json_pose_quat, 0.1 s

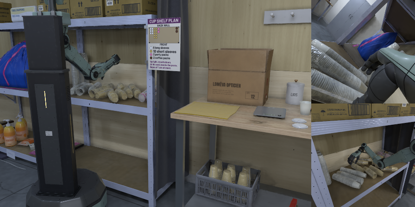R 700 -53 986, 23 37 -90, 9 91 40, 79, tips 13 4 148, 27 102 150, 5 102 150, -16 101 145. Base. Camera -1814 -900 1326, 97 11 -23, 11 -99 -1
{"arm": {"position": [0.700, -0.053, 0.986], "rotation": [0.106, 0.068, 0.972, 0.198], "gripper": 0.079, "thumb": [0.013, 0.004, 0.148], "index": [0.027, 0.102, 0.150], "middle": [0.005, 0.102, 0.150], "ring": [-0.016, 0.101, 0.145]}, "base": [0.000, 0.000, 0.000]}

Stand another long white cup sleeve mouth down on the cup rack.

{"arm": {"position": [0.697, -0.061, 0.970], "rotation": [0.112, -0.007, 0.976, 0.185], "thumb": [0.013, 0.004, 0.149]}}
